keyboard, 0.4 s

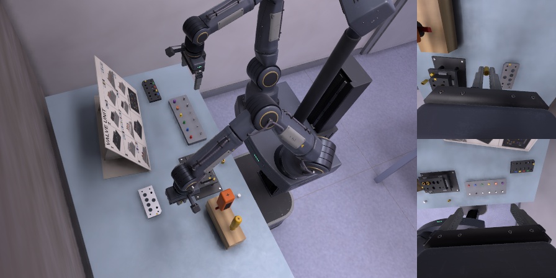R 59 1028 860, 0 100 0, -42 0 91, 110. L 52 1231 433, 0 100 0, -91 0 -41, 13. Base. Camera 1349, 11 86 49, 99 -12 0

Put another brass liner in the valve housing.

L> d3 r13 w73 x6
